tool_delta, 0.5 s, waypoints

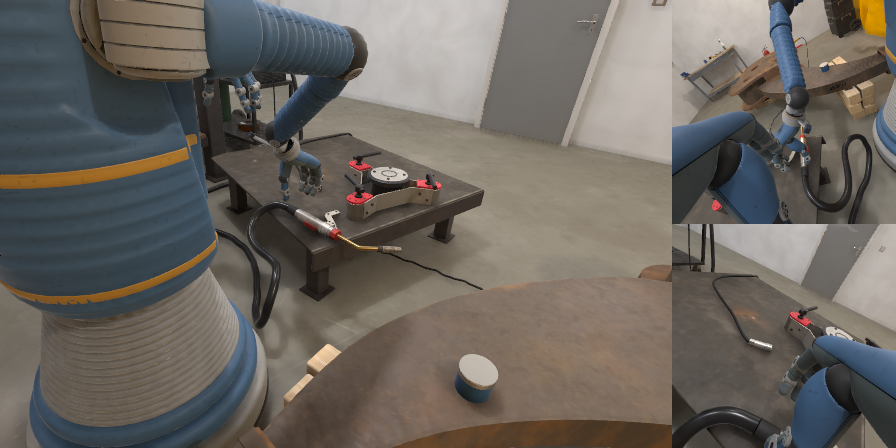R -132 621 1319, -10 99 9, 62 -1 79, 71, tips 26 26 198, 37 121 200, 7 124 200, -22 124 194. L -378 317 1390, 0 100 -1, -92 0 38, 154, tips 26 17 196, 37 -167 198, 7 -168 200, -22 -169 194. Camera 744, 2 50 87, 100 -4 0

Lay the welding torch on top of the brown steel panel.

R453493506501500501487t501507500i500496499m500494500r500494500 L501500500500500500500t500500500i500500500m500500500r500500500
